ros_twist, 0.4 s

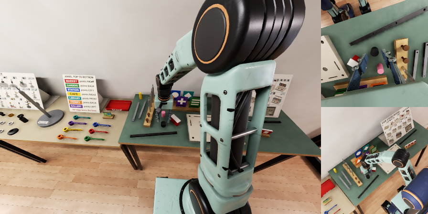R 424 147 74, -1 -1 -100, 0 100 -1, 51. Base. Camera 1 140 618, 70 4 -72, 6 -100 0

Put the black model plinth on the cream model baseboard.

twist: {linear: {x: 0.002, y: 0.000, z: -0.015}, angular: {x: 0.00, y: 0.00, z: 0.00}}
gripper: {position: 0.051}
cmd_vel: {linear: {x: 0.000, y: 0.000}, angular: {z: 0.000}}
